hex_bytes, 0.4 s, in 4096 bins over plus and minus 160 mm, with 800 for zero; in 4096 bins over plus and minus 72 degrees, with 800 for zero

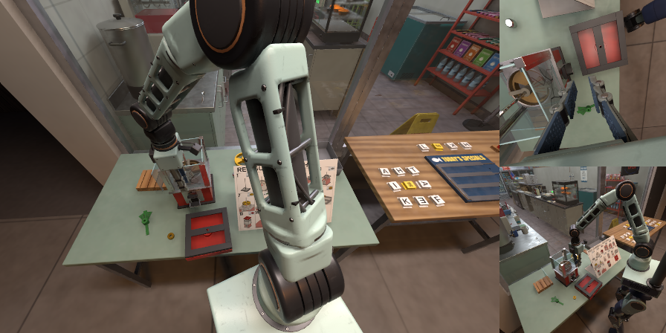R -229 534 392, 0 100 1, 20 0 -98, 26. Base. Camera 823, 0 75 66, 100 0 0

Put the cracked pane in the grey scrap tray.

77D4905E0800800800CFE800800800
